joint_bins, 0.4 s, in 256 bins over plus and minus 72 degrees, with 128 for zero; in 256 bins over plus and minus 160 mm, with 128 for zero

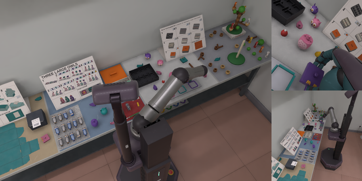R joints 72 65 2 60 45 51 -99, 370 -557 84, 0 0 -100, 100 -1 0, 47, tips 15 15 124, 24 76 125, 7 76 125, -10 43 56, -22 42 51. Torso joints 684. Base. Camera -499 254 1526, 54 -22 -81, -44 -90 -5

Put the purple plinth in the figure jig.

130 140 124 112 129 134 127 84 128 128 128 128 128 128 128 128 128 128 128 128 128 128 128 128 128 128 128
